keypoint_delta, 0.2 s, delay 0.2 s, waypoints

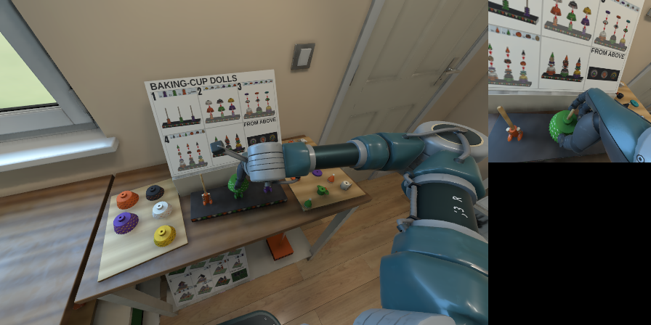R -19 399 350, -33 94 6, 17 0 99, 32, tips 14 14 124, 15 77 125, 6 44 66, -10 42 59, -21 41 54. Base. Head -14 43. Camera 1278, 0 68 73, 100 0 0

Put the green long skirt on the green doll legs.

R500529500502499515497499486t501507500i500495500m500500500r500499501l501500500 B500500500 E501500
